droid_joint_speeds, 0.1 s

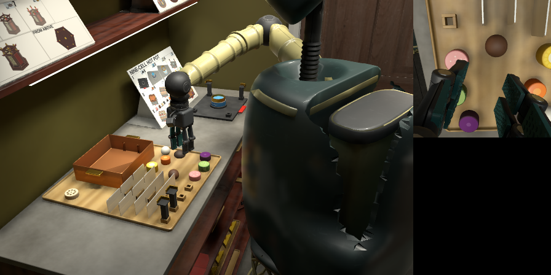R joints 104 27 79 126 -83 -79 -1, 517 43 132, 0 -1 -100, 99 14 0, 43. Torso joints 655. Base. Camera -477 794 828, 66 -58 -47, -67 -74 -3

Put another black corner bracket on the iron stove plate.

[-0.02, -0.42, 0.09, 0.06, 0.02, 0.04, 0.10, 0.61, 0.007, 0.000, 0.000, 0.00]
